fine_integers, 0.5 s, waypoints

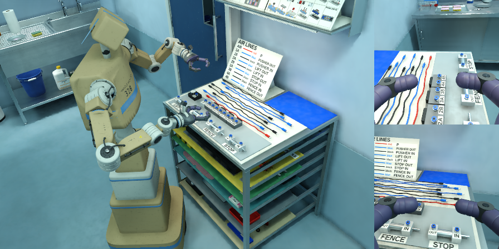R 480 -207 301, 73 66 -14, 67 -74 0, 40, tips 0 -28 130, 0 28 131. L 477 221 303, 64 -72 -26, -75 -67 -1, 41, tips 0 29 130, 0 -28 131. Base. Camera 540 -1506 1157, -9 81 -58, 99 4 -10
47986,-20672,30091,-19291,-7411,-16808,3980,0,-2834,13033,0,2806,13065,47744,22147,30339,19744,-8949,15199,4072,0,2913,13042,0,-2820,13117,0,0,0

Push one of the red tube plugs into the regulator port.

48004,-20703,30084,-19292,-7413,-16803,4004,0,-2817,13025,0,2833,13075,48051,30034,27651,21582,-12866,10051,4049,0,2899,13034,0,-2843,13126,-13,45,-3
